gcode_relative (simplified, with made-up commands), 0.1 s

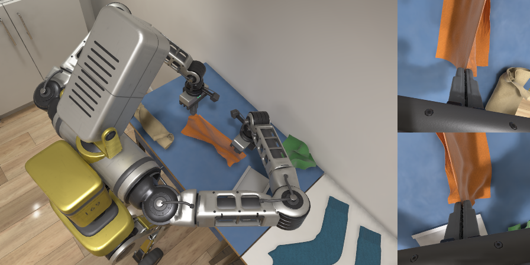R 437 -216 901, 1 9 -100, 100 0 1, 2. L 439 16 902, 1 -8 -100, -100 0 -1, 1. Base. Camera -84 -361 1789, 45 28 -85, 67 -73 11

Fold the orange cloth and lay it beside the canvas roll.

T1 G91 G1 X-2.3 Y4.2 Z9.2 A0.4 B0.4 C0.0 S4.7
T2 G91 G1 X-3.5 Y4.7 Z9.2 A0.0 B0.0 C0.0 S0.3
